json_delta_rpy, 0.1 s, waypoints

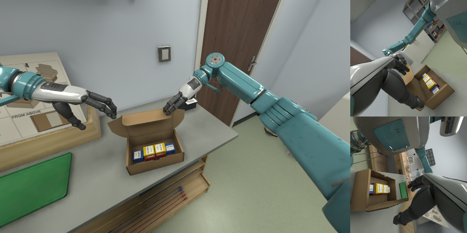R 539 -122 1079, 23 54 -81, -69 68 26, 85, tips 15 -3 124, 21 97 125, 4 97 125. L 481 132 1118, 4 -29 -96, 4 96 -29, 85, tips 15 3 124, 21 -97 125, 4 -97 125. Base. Head -15 38. Camera 163 -23 1344, 75 -21 -62, -26 -96 0

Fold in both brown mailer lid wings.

{"right": {"position": {"x": 1.0, "y": 0.4, "z": -1.4}, "rotation": {"roll": -0.2, "pitch": -0.1, "yaw": -0.4}, "grip": 0.87, "thumb": {"thumb_x": -0.3, "thumb_y": -0.5, "thumb_z": 0.3}, "index": {"index_x": 0.2, "index_y": -4.0, "index_z": 0.8}, "middle": {"middle_x": 0.0, "middle_y": 0.2, "middle_z": 0.0}}, "left": {"position": {"x": 19.8, "y": -11.2, "z": 4.2}, "rotation": {"roll": -3.9, "pitch": -5.1, "yaw": -6.8}, "thumb": {"thumb_x": 0.1, "thumb_y": -0.2, "thumb_z": -0.2}, "index": {"index_x": 0.0, "index_y": -0.1, "index_z": -0.2}, "middle": {"middle_x": 0.0, "middle_y": -0.6, "middle_z": 0.0}}, "base": {"forward": -0.4, "left": -0.4, "turn_left": 0.0}, "head": {"pan": 0.5, "tilt": 0.1}}
